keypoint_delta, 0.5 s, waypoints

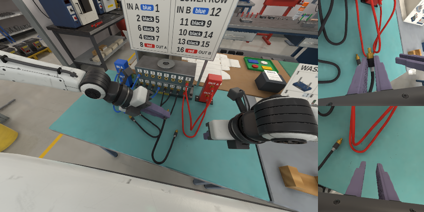R 201 397 161, 1 96 28, 100 0 -2, 25. L 24 361 236, 73 68 7, 67 -70 -23, 15. Base. Head 10 52. Camera 1366, 0 79 62, 100 0 0

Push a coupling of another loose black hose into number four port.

R500500500 L479552489490510502510489495 E500500
